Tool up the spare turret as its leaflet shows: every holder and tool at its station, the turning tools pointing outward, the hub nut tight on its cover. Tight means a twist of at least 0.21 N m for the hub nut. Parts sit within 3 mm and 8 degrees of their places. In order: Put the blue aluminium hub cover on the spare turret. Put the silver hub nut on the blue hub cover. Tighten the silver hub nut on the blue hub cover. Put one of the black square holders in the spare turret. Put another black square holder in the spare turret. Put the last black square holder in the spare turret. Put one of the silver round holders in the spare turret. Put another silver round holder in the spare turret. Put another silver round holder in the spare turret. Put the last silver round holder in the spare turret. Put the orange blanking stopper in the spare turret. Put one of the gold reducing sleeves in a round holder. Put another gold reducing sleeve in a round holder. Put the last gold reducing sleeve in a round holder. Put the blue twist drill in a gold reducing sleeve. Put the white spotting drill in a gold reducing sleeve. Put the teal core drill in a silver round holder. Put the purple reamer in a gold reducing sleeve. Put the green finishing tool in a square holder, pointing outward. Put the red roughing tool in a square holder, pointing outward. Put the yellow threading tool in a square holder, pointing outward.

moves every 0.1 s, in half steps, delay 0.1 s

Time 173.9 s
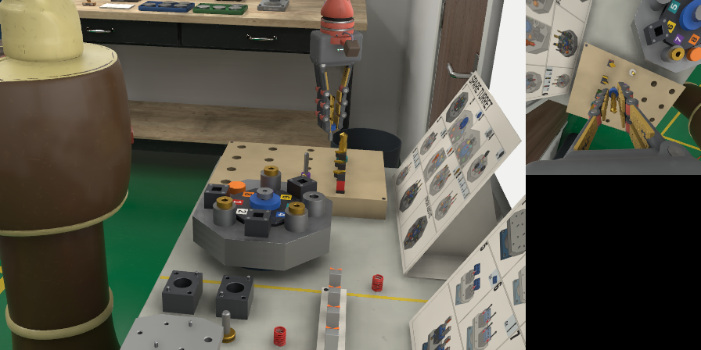C524 R540609556501600501404501470018e465467571

R460498377
R461496378
R461496378
R461496378
R462496380
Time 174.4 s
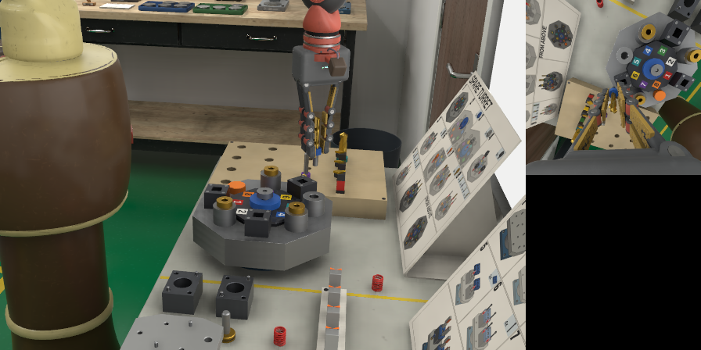C524 R530610523501600501404501470018e460467554

R463496384
R468498403
R474498425
R485498454
R493502480
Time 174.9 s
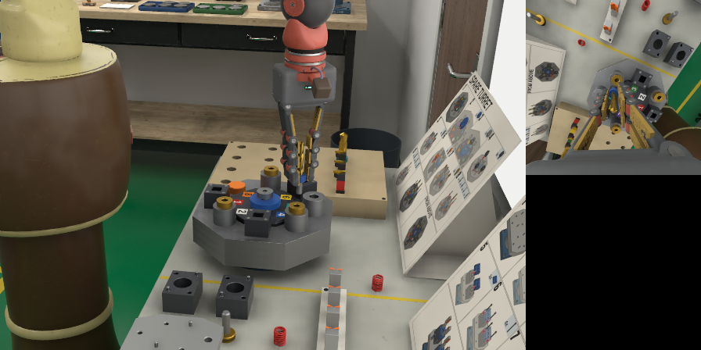C524 R521610495501600501404501470018e456471540

R497504495
R498504501500500500500
R498502501
hold
hold
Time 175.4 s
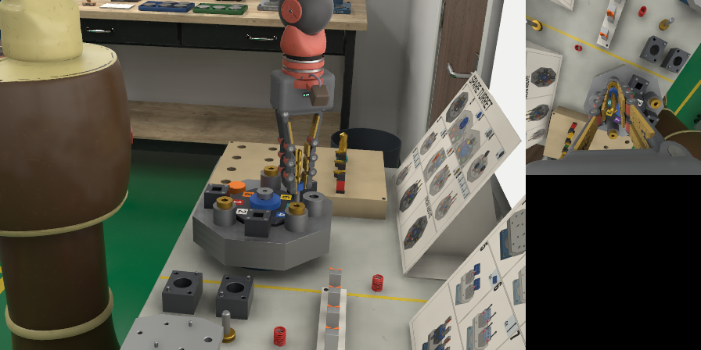C524 R521612492501600500404501470018e456472538

hold
hold
hold
R498496504
R496496505
hold
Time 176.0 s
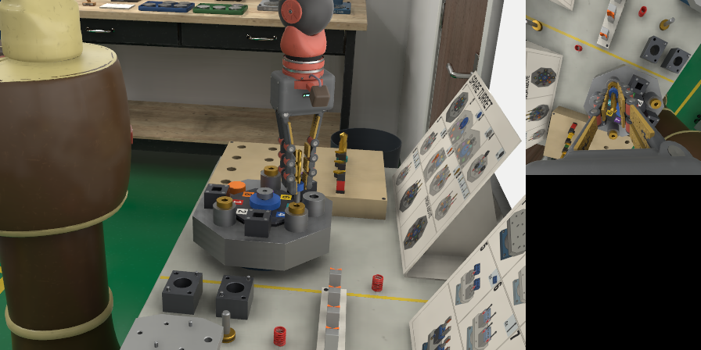C524 R521612492501600500404501470018e456472538

hold
hold
R498498501
R500502503
R500508503
R498512501
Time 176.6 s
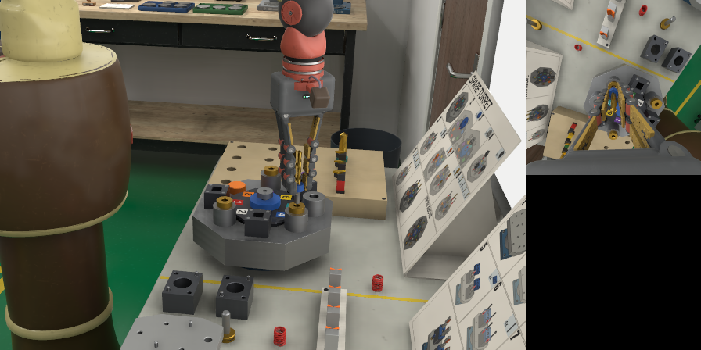C524 R521613493501600500404501470018e457473538

R497508500
R497502502
hold
R497496502
hold
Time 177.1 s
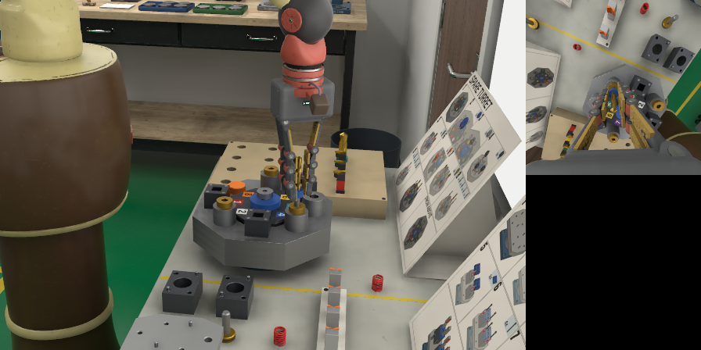C524 R521615493501600500404501470018e457474537

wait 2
R498506501
R498518501
R497520502
R497516502499500498510
hold
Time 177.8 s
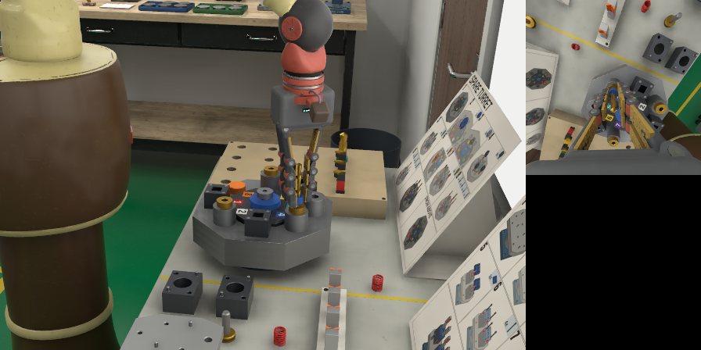C524 R521619492501600500404501470018e459476536

hold
R498498501
hold
hold
R496494501
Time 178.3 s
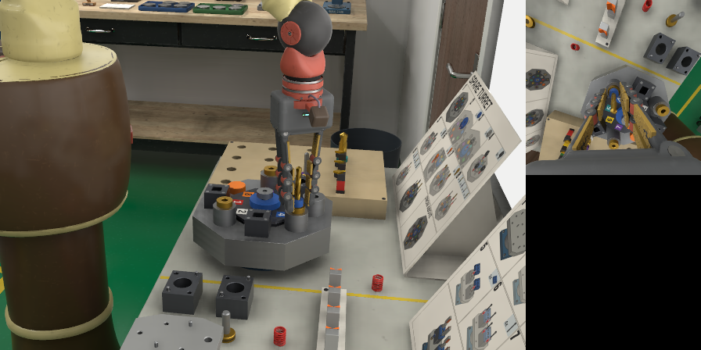C524 R521620492501600500405501470028e459477536

R496480501
R497462502
R497440502
R497424502
R499418506
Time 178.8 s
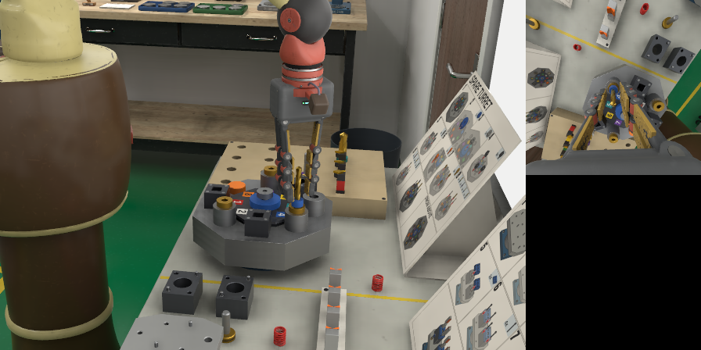C524 R521613493501600500404501470028e457473538

R499426516
R502448540501500502500
R506468564501500502503
R509486594
R512496614
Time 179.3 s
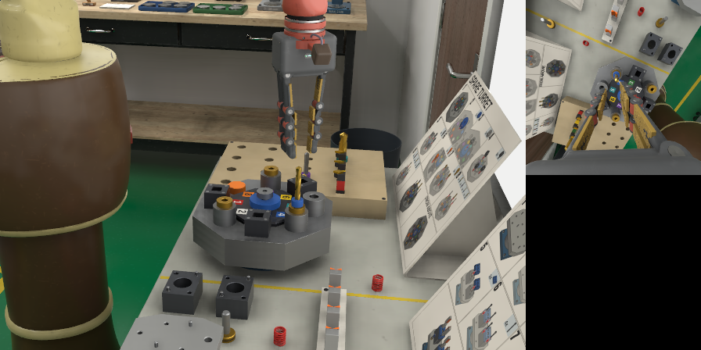C524 R522598500501600500404501470028e452463545

R512512626
R512526626500500500503
R511546624
R512560618
R510572601
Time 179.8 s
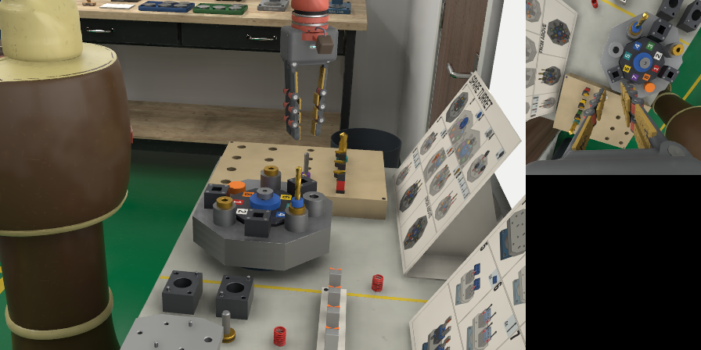C524 R526603532500600499404500470031e455461560

R506578579
R503574549
R500566524
R499548508
R497530502
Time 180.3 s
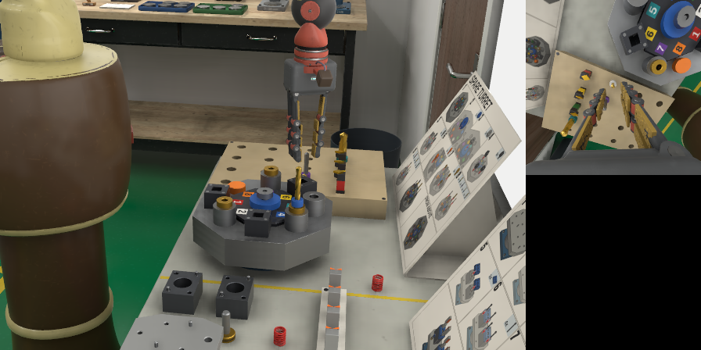C524 R528623550500600499404500470031e465471566

R498512501
hold
hold
hold
hold
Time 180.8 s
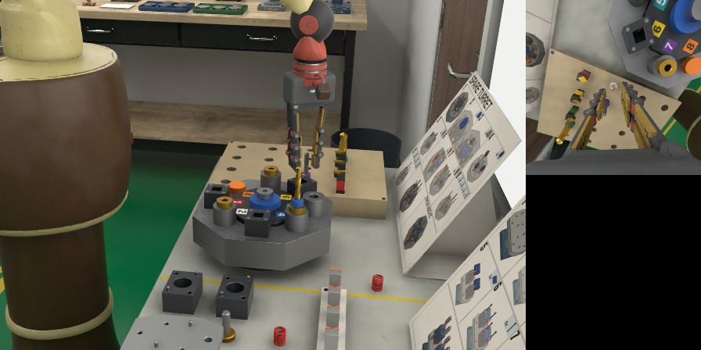C524 R528628551501600500404501470031e467474566

hold
R497498500
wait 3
R498508501
R498520501
R497534502
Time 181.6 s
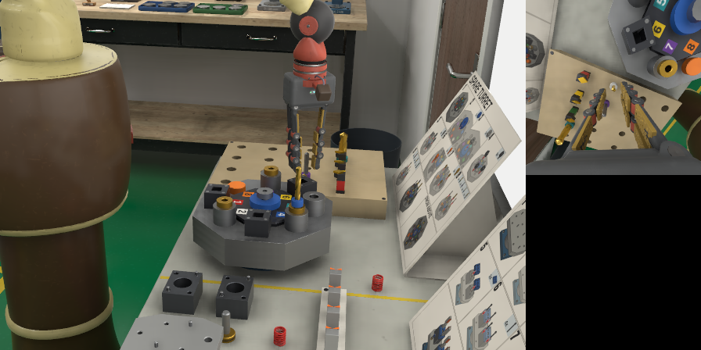C524 R528630550500600500404500470031e468476566

R498538501
R497536502
R498524501500500497478
R498512501
R497502500
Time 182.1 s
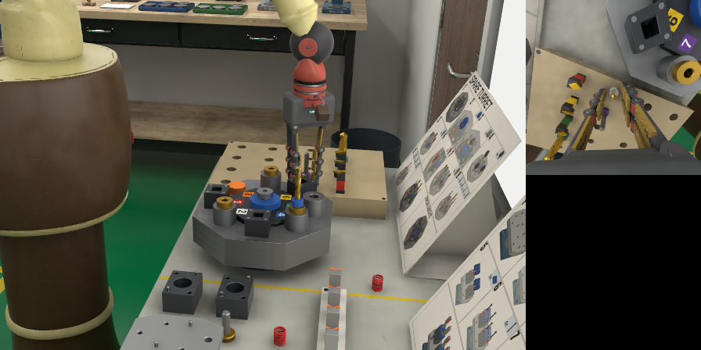C524 R529638551501600500404501470031e472481565

hold
hold
hold
hold
hold
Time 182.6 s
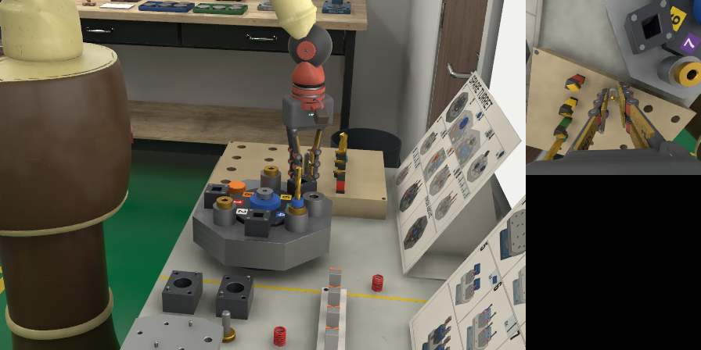C524 R529639550501600500404501470018e472482564

hold
R497480502
R497460502
R497434502
R496418501
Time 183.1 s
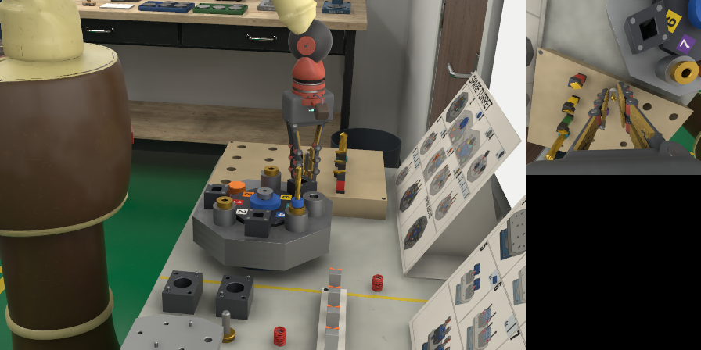C524 R529636550502600500404502470018e470479565

R495406496
R489406491500500503500
R478420472
R464440452
R449466431
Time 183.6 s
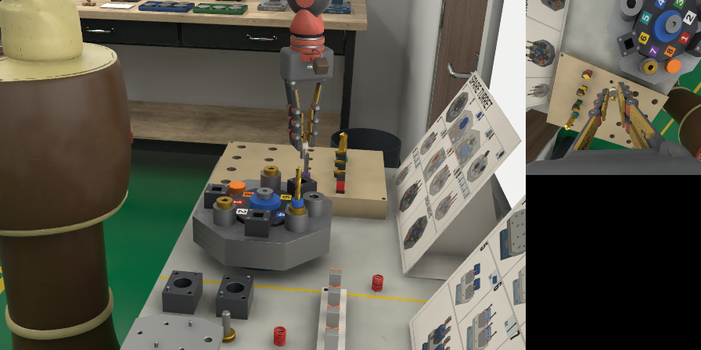C524 R526614548501600500405501470018e459465566

R439484416
R433496408
R432498406
R430498407
R430496407
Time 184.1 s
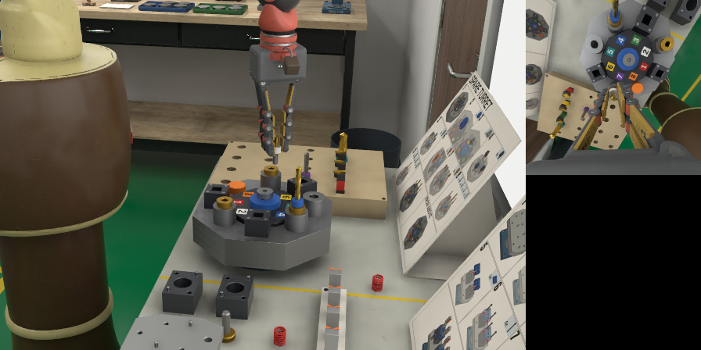C524 R511610525501600501404501470018e449460555

R433496408
R435498411
R444498424
R457498442
R473502465498500501500
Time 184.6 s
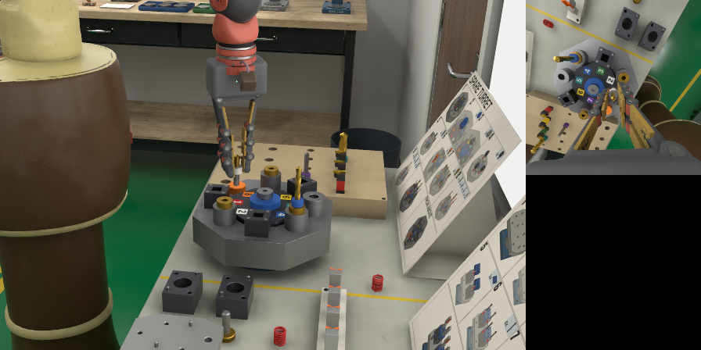C524 R494610502501600501404501470018e441460543

R486504483
R495506496
R497504500
R497502502
hold
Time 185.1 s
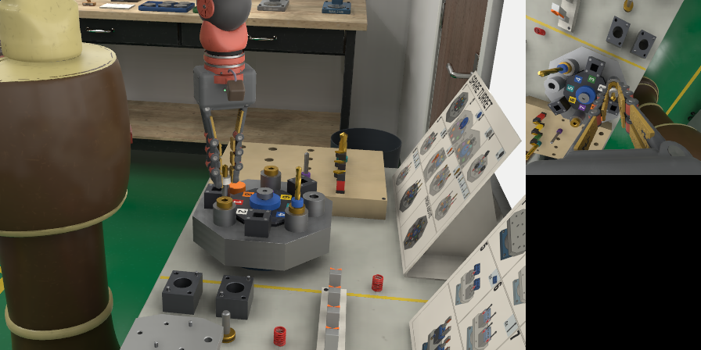C524 R490612496501600500404501470018e440461540

hold
hold
R498500501
R498504501
R497510502
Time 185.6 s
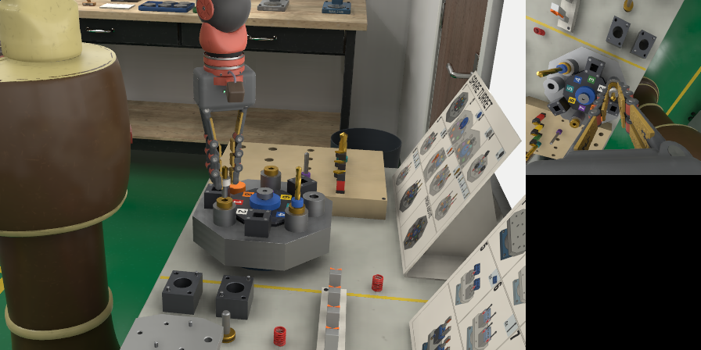C524 R490612496501600500404501470018e440461540

R497512502
R497510502
hold
hold
hold
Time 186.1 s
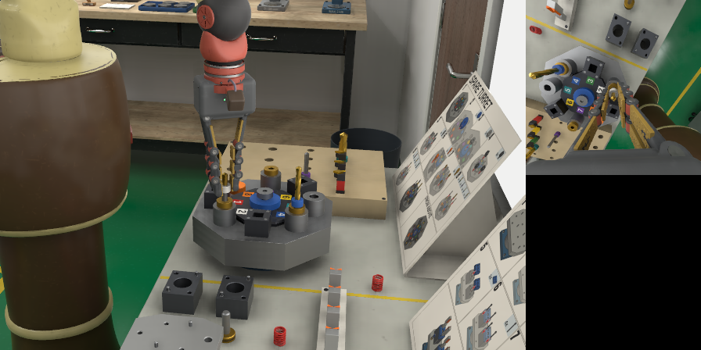C524 R490615496501600500404501470018e442463539

hold
R498508501
R498520501
R498522501
R498514501499500498510
R497506502
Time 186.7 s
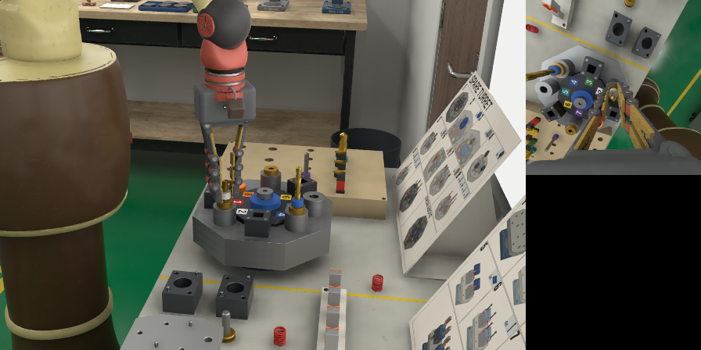C524 R490619496500600500404500470018e443465538

hold
hold
hold
hold
R498494501
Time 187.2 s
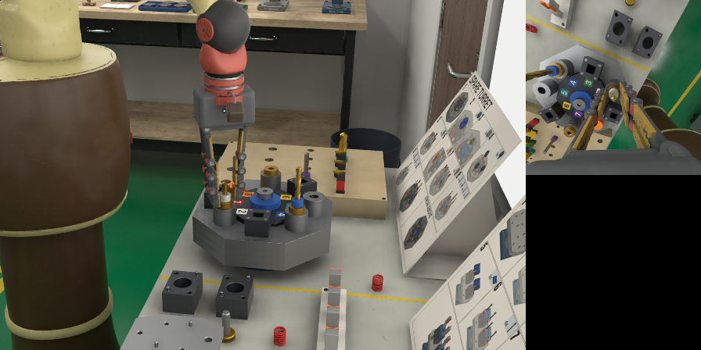C524 R490620496501600500404501470028e444466537

R498482501
R498466501
R500450507
R503444515
R517452532
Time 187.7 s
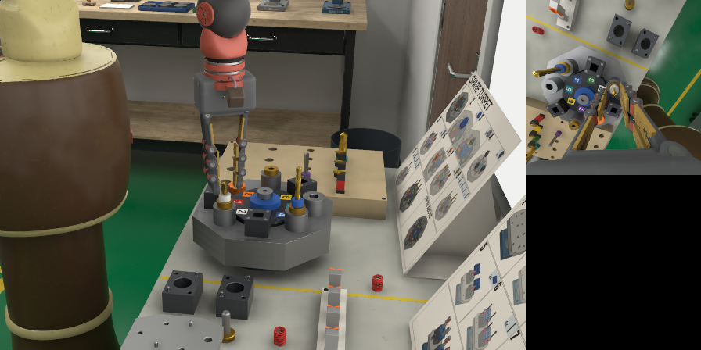C524 R491611498501600499404501470028e440460541

R532470553501500502508
R550486578
R561494594
R564496602
R563494604
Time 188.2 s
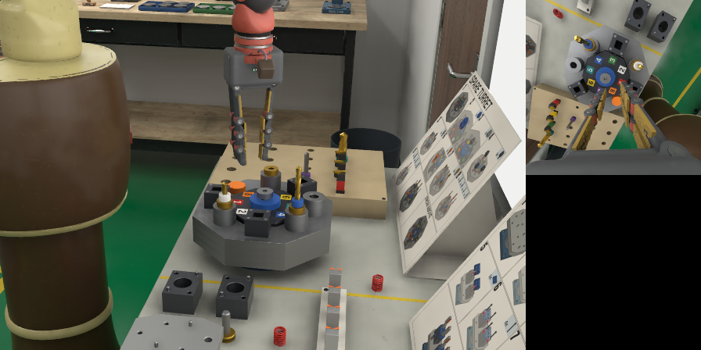C524 R503608515500600499404500470032e444458550

R566494605
R566496605
R568496604
R568496604
R569496605
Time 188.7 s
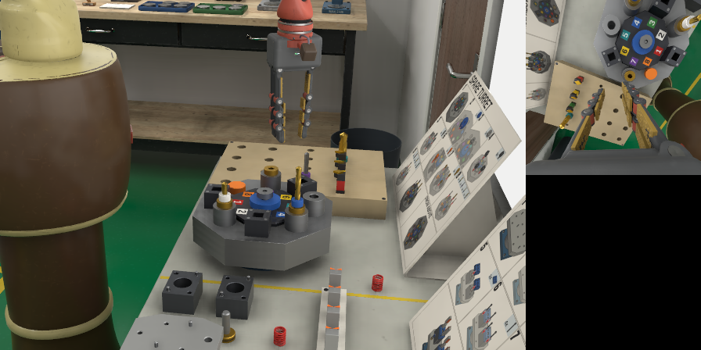C524 R522607543500600499404500471036e453460564

R566498608
R567496607
R566496605
R567496602
R564498599
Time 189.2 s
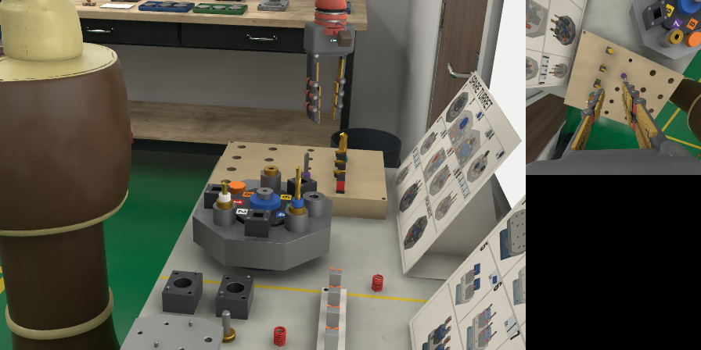C524 R540607571500600499404500470036e463465577

R554510584500500497500
R540524565
R524536537
R511540516
R502536503
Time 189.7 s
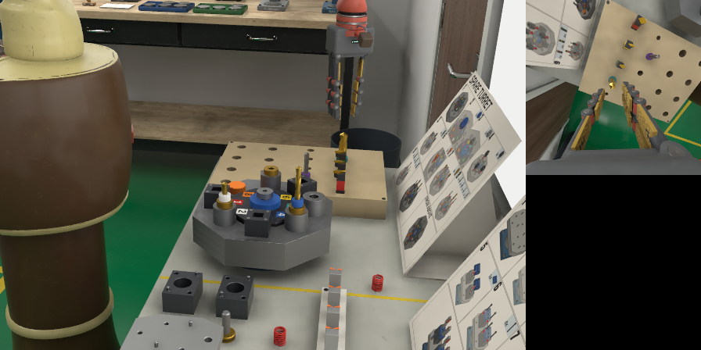C524 R552613589500600499404500470036e472473587

R500526500
R497512500
hold
hold
hold
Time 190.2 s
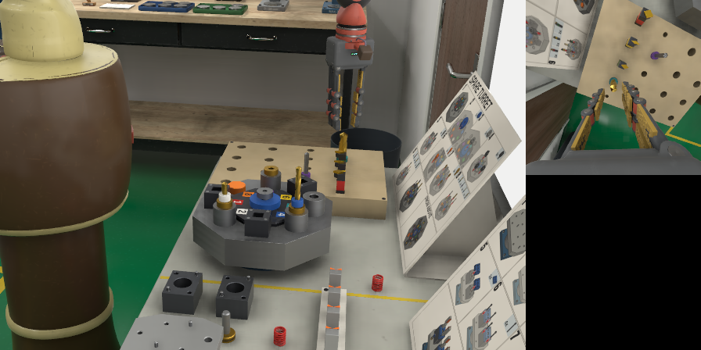C524 R552618589501600500404501470036e475477588

R497510500
R499524498
R499542498
R499554498
R497562500
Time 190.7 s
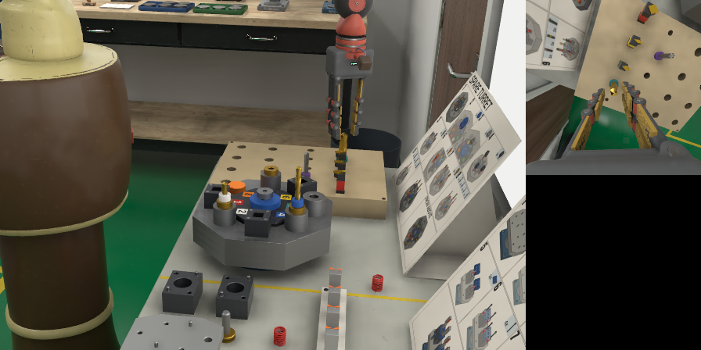C524 R553625589501600500404501470036e477480587

R498558501
R496546501
R497530500502500499479
R497514500
hold
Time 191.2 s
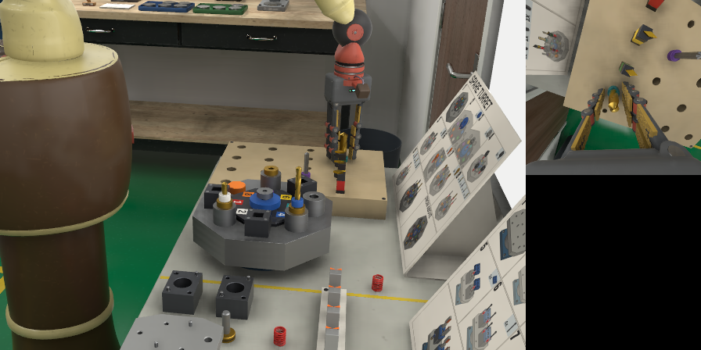C524 R553639589501600500404501471036e482490587

hold
hold
hold
hold
hold
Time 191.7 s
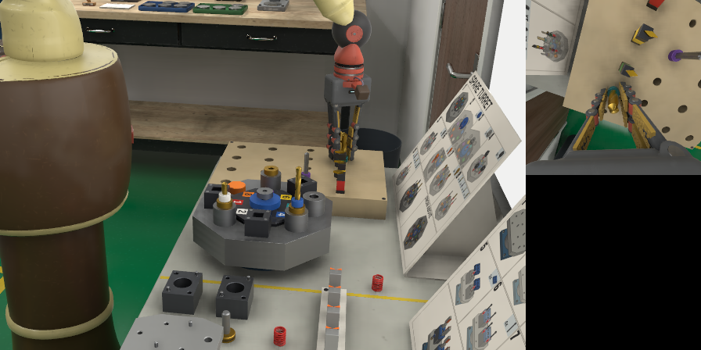C524 R553639589501600500404501471025e482490587

R498482501
R498462501
R497434500
R496416498
R494408495
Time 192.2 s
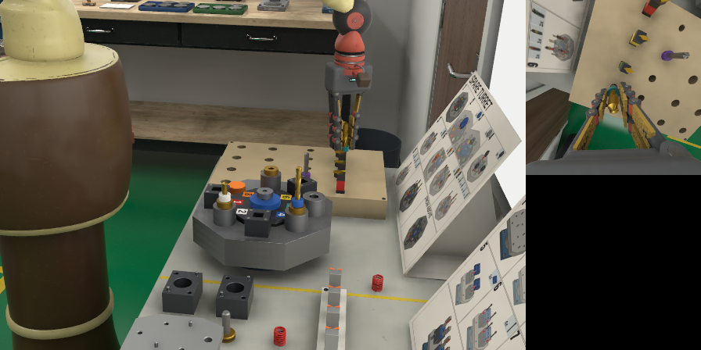C524 R553630589501600500404501470024e480486587

R494412487
R488428465
R482448439
R474474411
R469488390
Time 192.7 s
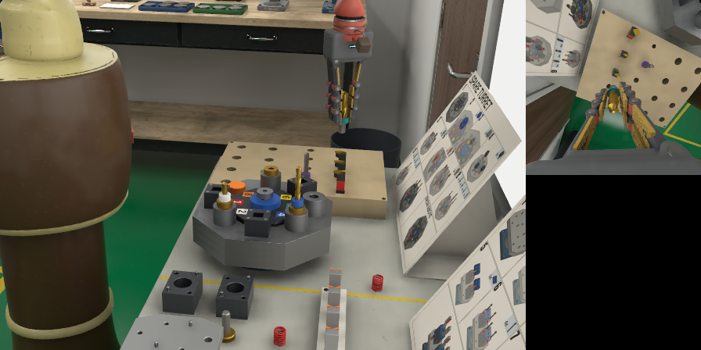C524 R550612580501600501404501471024e471472583

R465496380
R464496379
R462498380
R463496382
R463496382
